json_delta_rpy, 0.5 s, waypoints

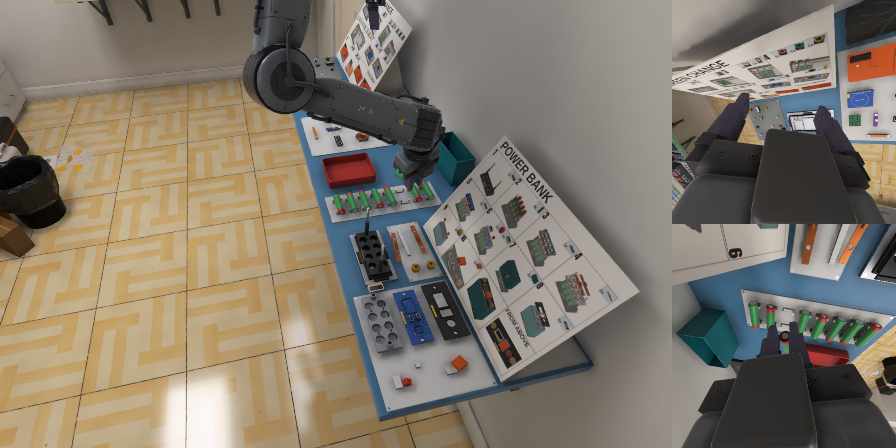R 263 -265 930, 12 24 -96, -94 -30 -19, 17. L 324 329 1114, 20 29 -93, -41 -84 -35, 94. Base. Camera -84 -1002 1622, 14 67 -73, 98 -20 0

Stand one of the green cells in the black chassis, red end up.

{"right": {"position": {"x": -21.9, "y": -25.1, "z": 89.5}, "rotation": {"roll": -25.0, "pitch": -15.1, "yaw": 23.1}, "grip": 0.00}, "left": {"position": {"x": 0.3, "y": -0.1, "z": 0.2}}}
